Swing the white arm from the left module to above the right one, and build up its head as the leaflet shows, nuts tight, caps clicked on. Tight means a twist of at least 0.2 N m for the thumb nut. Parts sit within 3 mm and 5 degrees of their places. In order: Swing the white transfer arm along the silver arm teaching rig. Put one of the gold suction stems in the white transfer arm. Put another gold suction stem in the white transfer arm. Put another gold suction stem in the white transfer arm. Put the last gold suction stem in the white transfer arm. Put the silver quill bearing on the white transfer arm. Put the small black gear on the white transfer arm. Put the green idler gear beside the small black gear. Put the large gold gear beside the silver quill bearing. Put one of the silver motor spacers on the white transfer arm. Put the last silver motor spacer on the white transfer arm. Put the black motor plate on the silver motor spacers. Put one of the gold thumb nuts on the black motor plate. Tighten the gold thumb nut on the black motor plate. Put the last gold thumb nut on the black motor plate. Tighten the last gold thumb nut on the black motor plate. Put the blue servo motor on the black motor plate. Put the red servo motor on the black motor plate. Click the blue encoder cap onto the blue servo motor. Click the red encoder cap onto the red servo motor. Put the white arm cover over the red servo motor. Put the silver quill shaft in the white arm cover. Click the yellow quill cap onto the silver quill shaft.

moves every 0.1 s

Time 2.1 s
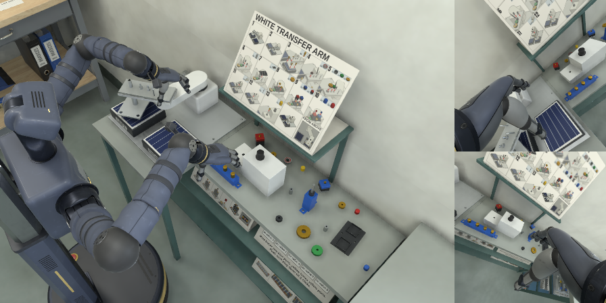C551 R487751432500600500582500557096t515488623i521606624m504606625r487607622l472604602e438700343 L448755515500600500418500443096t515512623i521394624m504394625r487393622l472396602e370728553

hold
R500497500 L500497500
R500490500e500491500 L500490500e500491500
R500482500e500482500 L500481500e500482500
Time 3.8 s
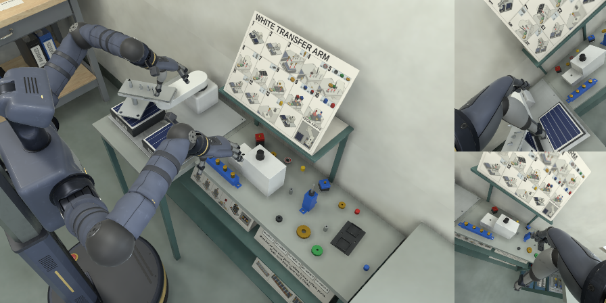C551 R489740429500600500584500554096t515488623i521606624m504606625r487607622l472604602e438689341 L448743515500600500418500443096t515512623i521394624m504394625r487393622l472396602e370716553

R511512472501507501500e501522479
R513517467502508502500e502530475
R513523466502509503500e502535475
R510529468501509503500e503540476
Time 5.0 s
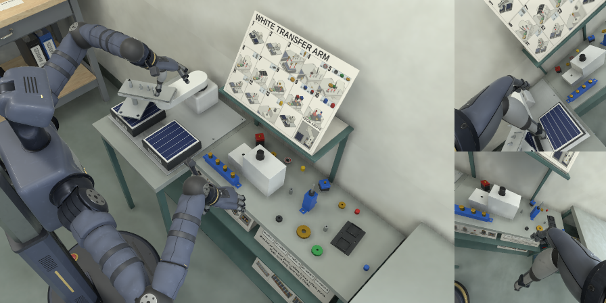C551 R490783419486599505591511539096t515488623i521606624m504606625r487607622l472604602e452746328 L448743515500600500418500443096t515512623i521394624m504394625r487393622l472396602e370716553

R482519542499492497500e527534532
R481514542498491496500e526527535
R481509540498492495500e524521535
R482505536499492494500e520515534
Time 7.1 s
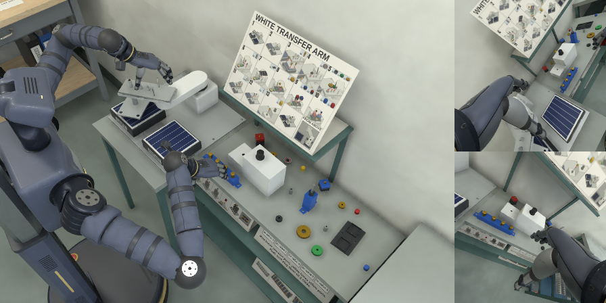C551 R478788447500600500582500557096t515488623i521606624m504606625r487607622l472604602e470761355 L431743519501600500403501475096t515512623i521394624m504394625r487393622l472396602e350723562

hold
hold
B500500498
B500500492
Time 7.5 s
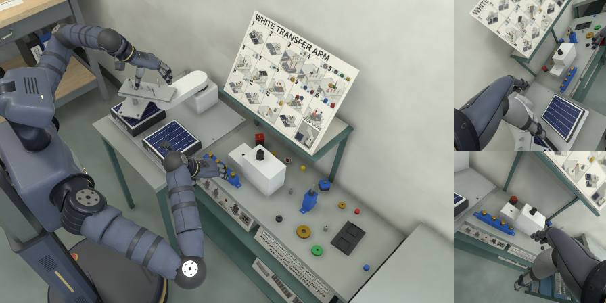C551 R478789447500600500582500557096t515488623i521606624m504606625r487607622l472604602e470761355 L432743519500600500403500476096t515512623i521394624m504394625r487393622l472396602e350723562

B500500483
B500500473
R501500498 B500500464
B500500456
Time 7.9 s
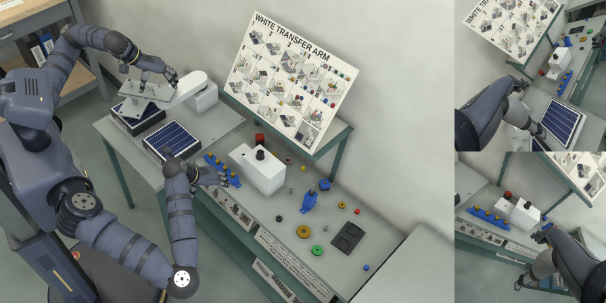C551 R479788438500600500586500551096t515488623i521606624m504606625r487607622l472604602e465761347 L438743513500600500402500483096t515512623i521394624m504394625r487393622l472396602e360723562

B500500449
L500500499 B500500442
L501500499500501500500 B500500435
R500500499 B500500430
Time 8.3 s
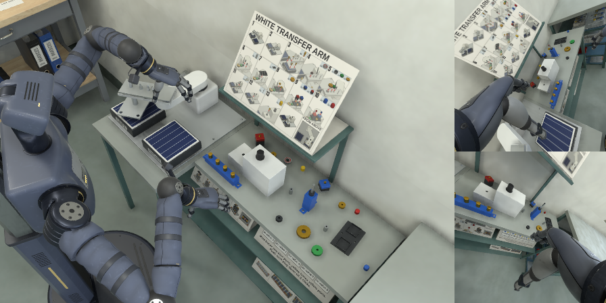C551 R479788416500600500594500535096t515488623i521606624m504606625r487607622l472604602e449761329 L451743497500600500400500500096t515512623i521394624m504394625r487393622l472396602e383723559

L500499499 B500500426
B500500422
B500500419
B500500417
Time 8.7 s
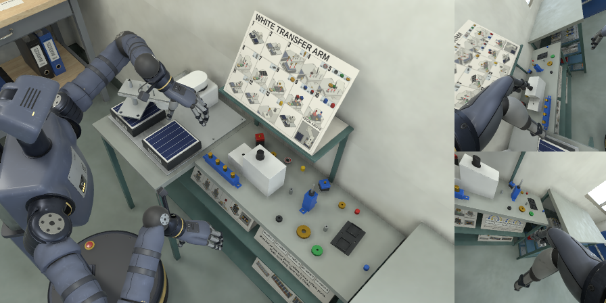C551 R473788387500600500599500513096t515488623i521606624m504606625r487607622l472604602e424761309 L465742472500600500403500523096t515512623i521394624m504394625r487393622l472396602e412723548

B500500417
B500500417
B500500419
B500500421
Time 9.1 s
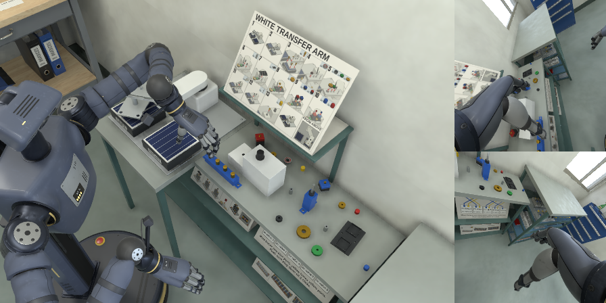C551 R459788358500600500599500488096t515488623i521606624m504606625r487607622l472604602e393761295 L472742443500600500412500547096t515512623i521394624m504394625r487393622l472396602e440723529

B500500425
B500500430
B500500435
B500500441
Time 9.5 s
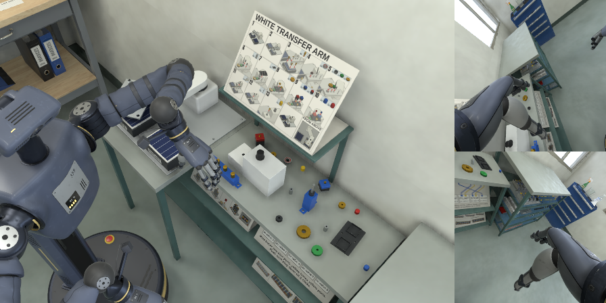C551 R442788337500600500595500467096t515488623i521606624m504606625r487607622l472604602e364761289 L473742417500600500423500564096t515512623i521394624m504394625r487393622l472396602e460723508

B500500448
B500500456
L500500501 B500500464
B500500472
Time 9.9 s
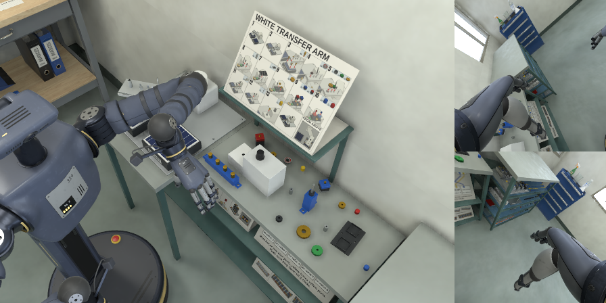C551 R429788325500600500589500455096t515488623i521606624m504606625r487607622l472604602e345761289 L470742400500600500433500574096t515512623i521394624m504394625r487393622l472396602e470723493

R501500501 B500500481
B500500491
R501500501 L501500502500499500500 B504500498
B513500501
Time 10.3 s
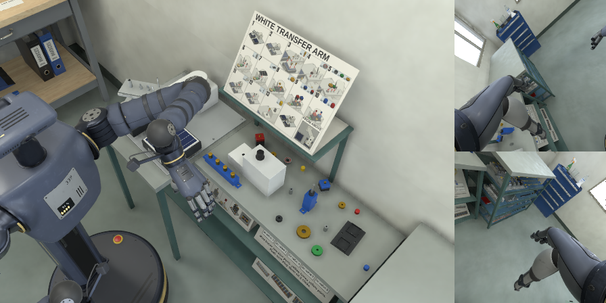C551 R426788323500600500587500451096t515488623i521606624m504606625r487607622l472604602e340761289 L469742396500600500435500576096t515512623i521394624m504394625r487393622l472396602e473723488

B526500501
B539500501
B550500501
L503502498 B557500501
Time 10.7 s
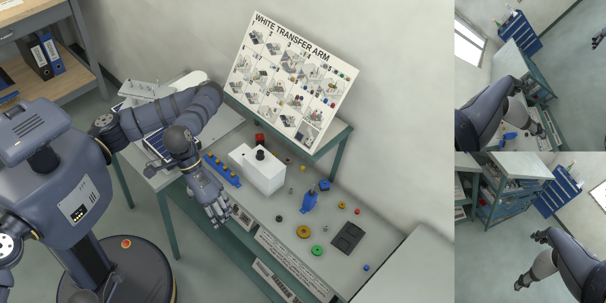C551 R440788316500600500588500452096t515488623i521606624m504606625r487607622l472604602e354761281 L483742389501600500435501576096t515512623i521394624m504394625r487393622l472396602e486723481

R501500500 B562500502
B564500502
B562500501
B557500501
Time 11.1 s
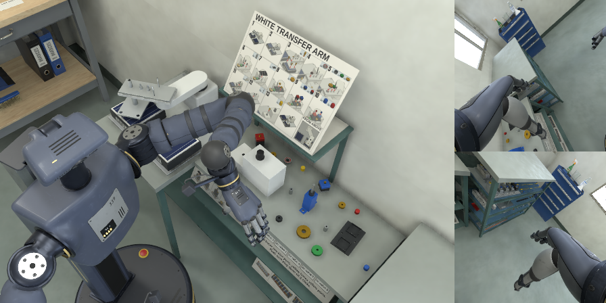C551 R464789303500600500588500452096t515488623i521606624m504606625r487607622l472604602e378761268 L507743376500600500435500576096t515512623i521394624m504394625r487393622l472396602e509723469

B551500501
B541500501
B529500501
B516500500
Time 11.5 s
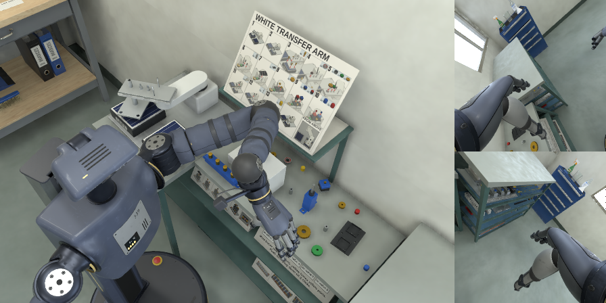C551 R480789294500600500588500452096t515488623i521606624m504606625r487607622l472604602e395761260 L524743368500600500434500575096t515512623i521394624m504394625r487393622l472396602e525723460

B505500501
B500500506
B499500514
B499500522
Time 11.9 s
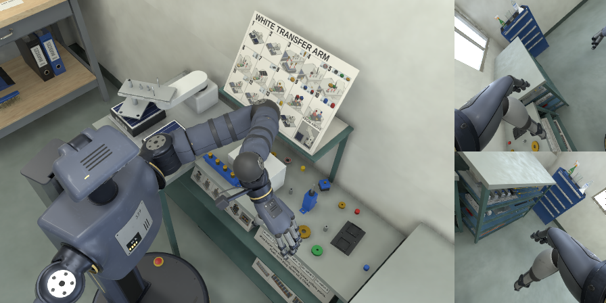C551 R482788295500600500589500454096t515488623i521606624m504606625r487607622l472604602e398761259 L524742370501600500433500574096t515512623i521394624m504394625r487393622l472396602e525723462

B500500529
R501500501 L501500501 B500500535
B500500542
B500500548
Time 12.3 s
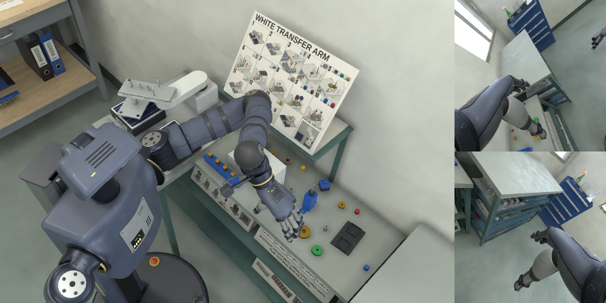C551 R493789304500600500593500463096t515488623i521606624m504606625r487607622l472604602e413761259 L527743382500600500426500567096t515512623i521394624m504394625r487393622l472396602e518723474

B500500554
R501500501 L500500501 B500500559
L500500502 B500500565
B500500569
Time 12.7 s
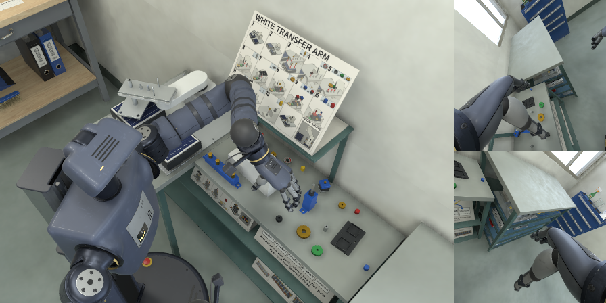C551 R508789320500600500598500480096t515488623i521606624m504606625r487607622l472604602e437761262 L528742403500600500415500553096t515512623i521394624m504394625r487393622l472396602e502723492

B500500573
B500500577
B500500580
B500500582
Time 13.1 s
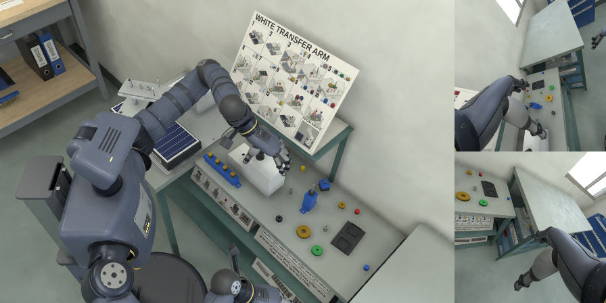C551 R523788346500600500600500503096t515488623i521606624m504606625r487607622l472604602e467761273 L523742431500600500405500533096t515512623i521394624m504394625r487393622l472396602e478723512

R500500501 B500500583
B500500585
B500500586
B500500585
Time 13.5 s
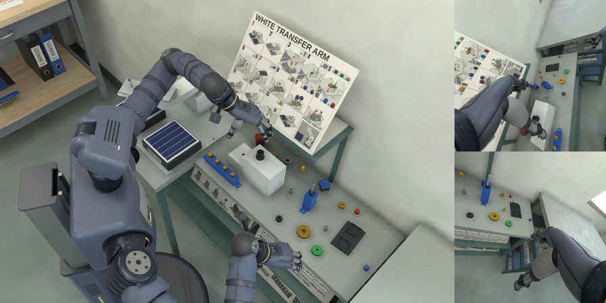C551 R532789377500600500596500528096t515488623i521606624m504606625r487607622l472604602e496761292 L511743459500600500400500508096t515512623i521394624m504394625r487393622l472396602e447723526

B500500584
B500500583
B500500581
B500500578
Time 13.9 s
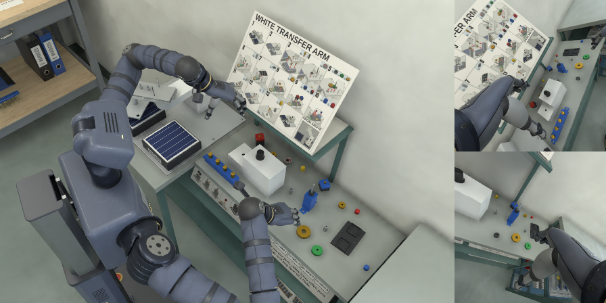C551 R533789408500600500586500550096t515488623i521606624m504606625r487607622l472604602e519761318 L492743483500600500401500483096t515512623i521394624m504394625r487393622l472396602e414723532

B500500575
B500500571
R500499499 B500500566
B500500561
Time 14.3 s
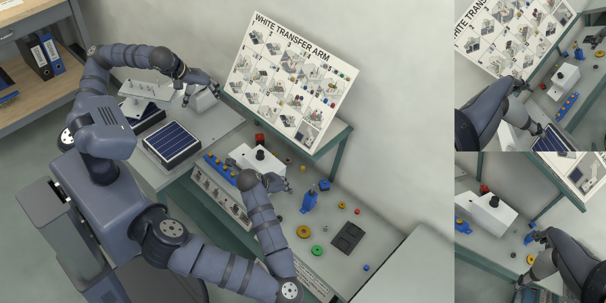C551 R528788435500600500574500568096t515488623i521606624m504606625r487607622l472604602e533761343 L472743500500600500407500462096t515512623i521394624m504394625r487393622l472396602e385723531

B500500556
B500500550
L501500499 B500500543
B500500537
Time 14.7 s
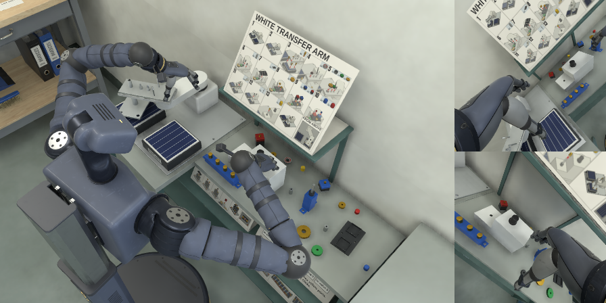C551 R521788453500600500562500578096t515488623i521606624m504606625r487607622l472604602e540761363 L455743508500600500414500449096t515512623i521394624m504394625r487393622l472396602e365723526

R501500499 B500500531
B500500524
R500500499 B500500516
R500500499 L501500499 B500500509
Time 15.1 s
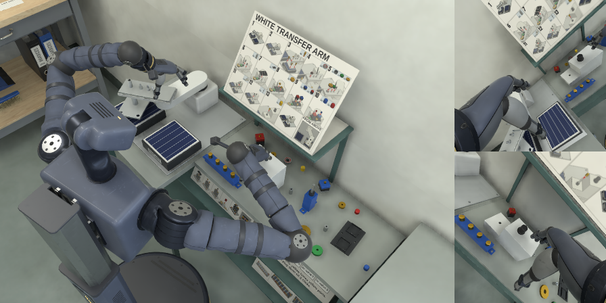C551 R516788462500600500556500583096t515488623i521606624m504606625r487607622l472604602e542761373 L447743512500600500418500442096t515512623i521394624m504394625r487393622l472396602e356723523

hold
hold
hold
R500500500
hold
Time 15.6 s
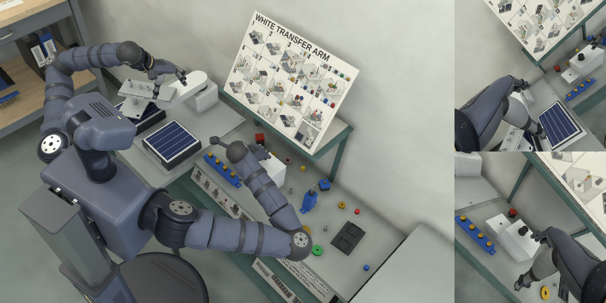C551 R516788462500600500556500583096t515488623i521606624m504606625r487607622l472604602e543761374 L447743512500600500419500442096t515512623i521394624m504394625r487393622l472396602e355723523

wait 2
Li501500500r500507501l500501501
Li502500500m501500500r500533498l502518507
Lm502500500r502561474l505549500
Li502500500r502554453l507562474
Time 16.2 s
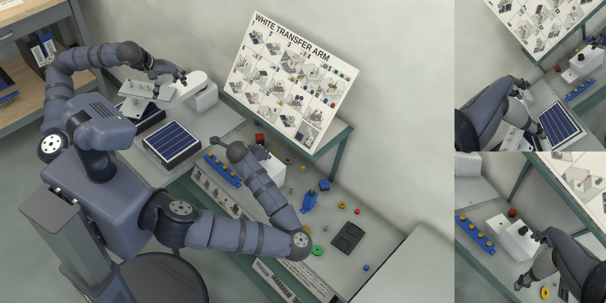C551 R516788462500600500556500583096t515488623i521606624m504606625r487607622l472604602e542761374 L447743512500600500419500442096t515512623i523395624m505394625r486432617l473419609e355723523

Lr504529453l505542454
Ll504515462
Ll500499482
Ll500499494
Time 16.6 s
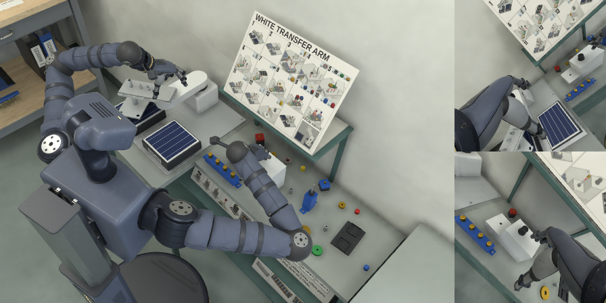C551 R516788462500600500556500583096t515488623i521606624m504606625r487607622l472604602e542761374 L447743512500600500419500442096t515512623i524395624m506394625r490460570l479461563e355723523

L500502504501503501500r500500498l500499497
L500507512503508502500r500499496l501500498
L500512519505512503500
L500515524506515503500r500500498
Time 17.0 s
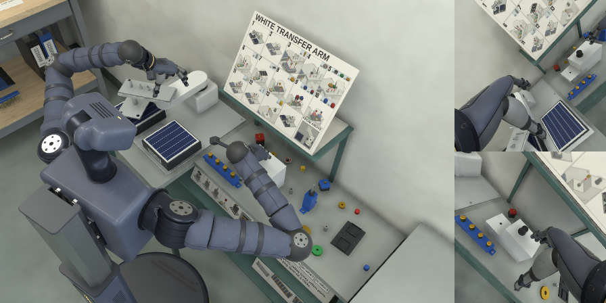C551 R516788462500600500556500583096t515488623i521606624m504606625r487607622l472604602e542761374 L447745516498600505413500451096t515512623i524395624m506394625r490460567l479461560e354726523

L500515525505517503500
L499516526504517502500
L499516526504518501500
L499516526505518500500
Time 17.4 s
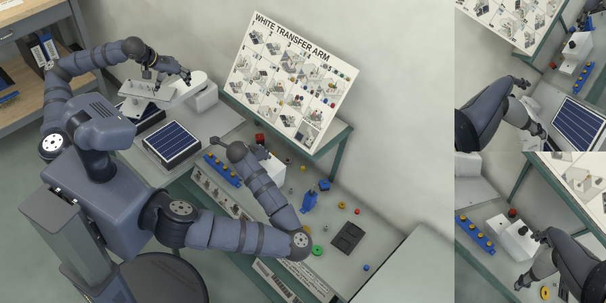C551 R516788462500600500556500583096t515488623i521606624m504606625r487607622l472604602e542761374 L447752528496599512403500475096t515512623i524395624m506394625r490460566l479461560e350732523

L499515527504517500500
L499516527504517501500
L499516527504518500500
L499516526504518500500
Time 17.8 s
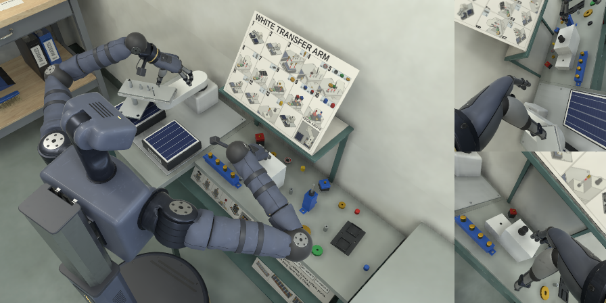C551 R516788462500600500556500583096t515488623i521606624m504606625r487607622l472604602e542761374 L447759540500598518400500501096t515512623i524395624m506394625r490460566l479461560e349738523

L498516526504517500500
L499516526505518499500
L499516527505518499500e506507502
L499517527504518499500
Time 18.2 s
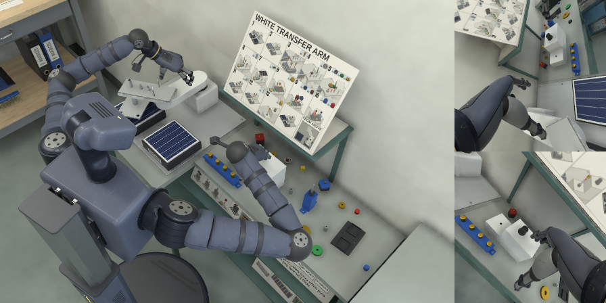C551 R516788462500600500556500583096t515488623i521606624m504606625r487607622l472604602e542761374 L447766551506597524404500527096t515512623i524395624m506394625r490460566l479461560e351742524

L499516527504517499500
L498518527504517498500
L498519527504518498500
L498520527504518498500
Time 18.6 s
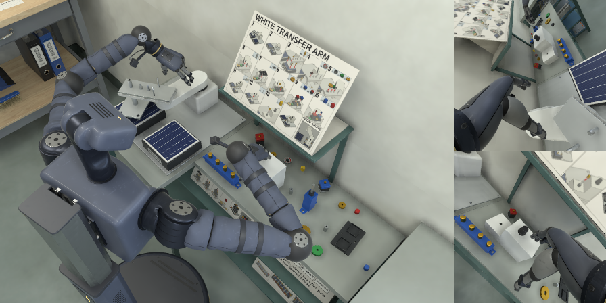C551 R516788462500600500556500583096t515488623i521606624m504606625r487607622l472604602e543761374 L447774563516595526414500551096t515512623i524395624m506394625r490460566l479461560e356747525

L499522526505517497500
L499526526505517497500
L499530523504515497500
L499534515503510498500
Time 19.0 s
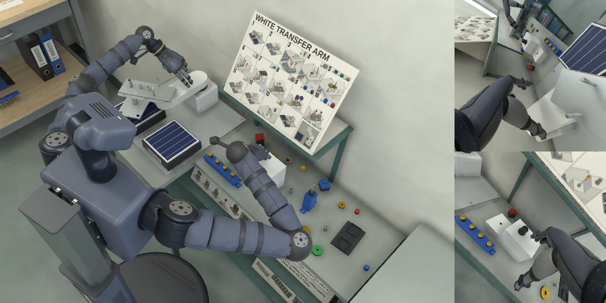C551 R516788462500600500556500583096t515488623i521606624m504606625r487607622l472604602e543761374 L447784574526593526429501570096t515512623i524395624m506394625r490460566l479461560e366751525

L499533508502505499500
L499527503e502508499
L499523500501500500500
L499521500
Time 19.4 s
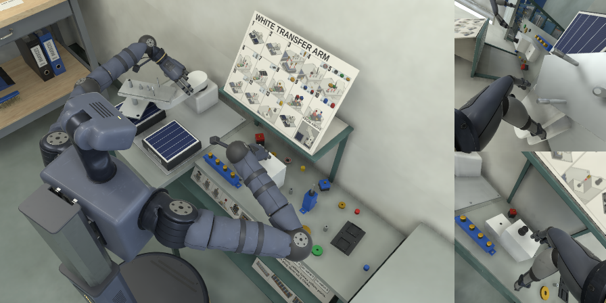C551 R516788462500600500556500583096t515488623i521606624m504606625r487607622l472604602e543761374 L447797576529592526432500573096t515512623i524395624m506394625r490460566l479461560e368755525

L500516500t500493501i500511501m500508500
L500508500t500488501i500515501m500512500
Lt500490501i500513500m500512500
Lt500501500i500498500m500512500
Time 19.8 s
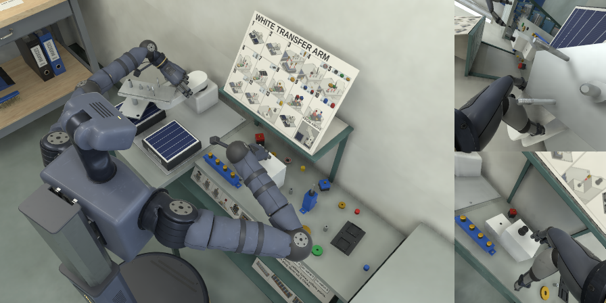C551 R516788462500600500556500583096t515488623i521606624m504606625r487607622l472604602e542761374 L447801576528592526432500573085t515505624i524405625m506404625r490460566l479461560e369757524

Lt500493501i500504500m500502500
Lt501476502i499511501m500507500r500499498l500500498
Lt502461500i499518501m500513499r500500497
Lt502457497i499521500m500518498r500500497l501500497
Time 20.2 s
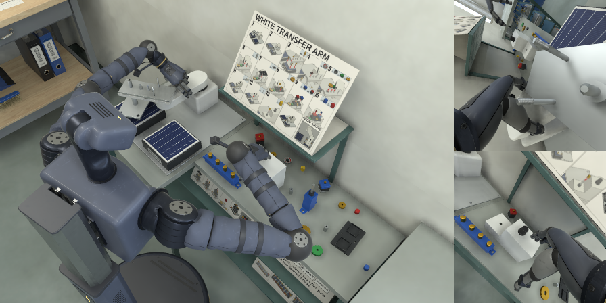C551 R516788462500600500556500583096t515488623i521606624m504606625r487607622l472604602e543761374 L446801576528592526432500573083t515503624i524405625m506405625r490460565l479461558e369757524

Lt502459497m500519498r500500497
L503500498500498500500r500500497l501500497
L506500495500493500500r500500497
L509500492500488500500
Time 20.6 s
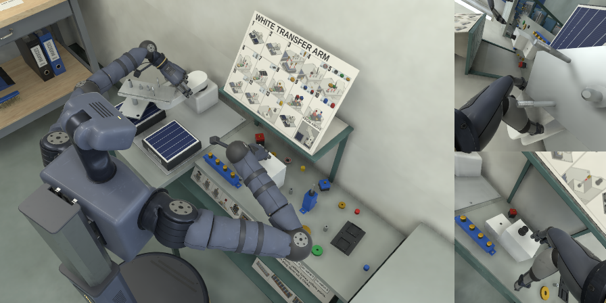C551 R516788462500600500556500583096t515488623i521606624m504606625r487607622l472604602e543761374 L447801576527592527429500570082t512503624i525407625m507406625r490460561l479461555e367758524

L512499490500486500500t506459498r500500497l500500498
L515499489501485501500
L516499489501484501500t509458498r500499497l500500498
L516499490501484500500
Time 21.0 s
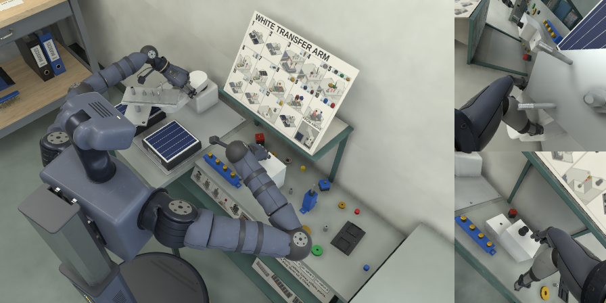C551 R516788462500600500556500583096t515488623i521606624m504606625r487607622l472604602e543761374 L450801573521592531416501555082t513504624i525407625m507406625r490460558l479460553e362759524

L515499491501484500500
L516499492501484500500t508458498i497519501m498517499r500499499l500499499
L516499493501484500500e498493501
L517499493501484500500
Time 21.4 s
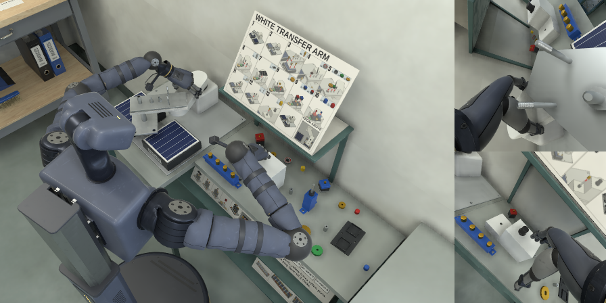C551 R516788462500600500556500583096t515488623i521606624m504606625r487607622l472604602e542761374 L455801570515592536407501536082t514504624i525407625m507406625r490459557l479460552e360758524

L517500494501483501500t508458498r499499499l500499499
L517500495501483500500
L517499496500484500500
L516499497500485501500
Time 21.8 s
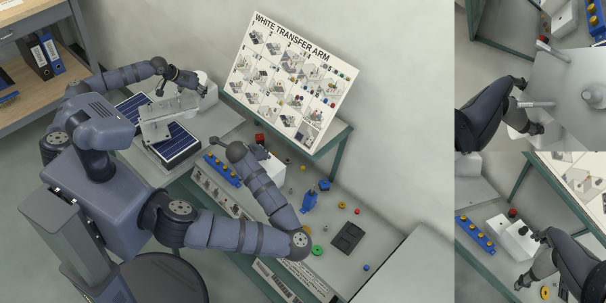C551 R516788462500600500556500583096t515488623i521606624m504606625r487607622l472604602e542761374 L460801569506592538401501515082t514504624i525407626m507406625r490458556l478459551e362756524

L514500498501487501500
L512500498501489500500
L510500499500490500500
L510499499500491500500t509458498i497520500r500499500
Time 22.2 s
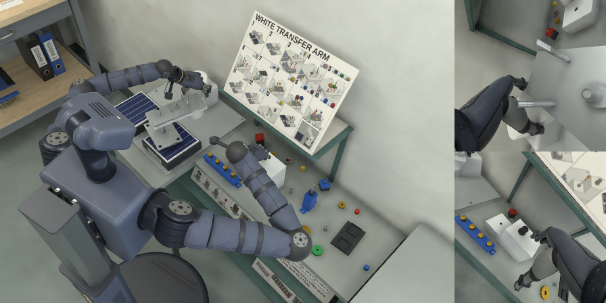C551 R516788462500600500556500583096t515488623i521606624m504606625r487607622l472604602e542761374 L463801569501592538400500501082t514504624i525407626m507406625r490458556l478459551e365756524

L510499500501492500500
L510499500501492500500
L509499500500491501500
L508499500500493500500
